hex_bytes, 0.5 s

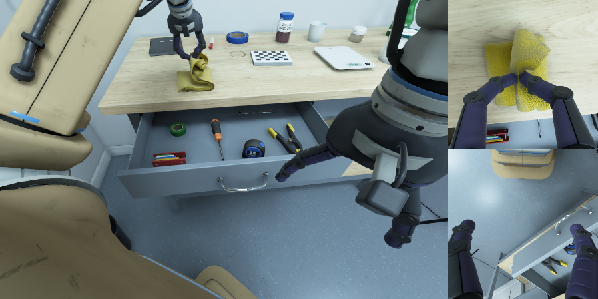R 146 237 121, 0 100 0, -79 0 62, 126, tips 0 -74 146, 0 74 147. L -101 246 640, 4 90 43, 99 -8 9, 1, tips 0 2 145, 0 -16 145. Camera 495, 0 74 68, 100 0 0

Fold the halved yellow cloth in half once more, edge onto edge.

80080080080080080000080080080080080080081A32878176477278BFFE800800800800800800
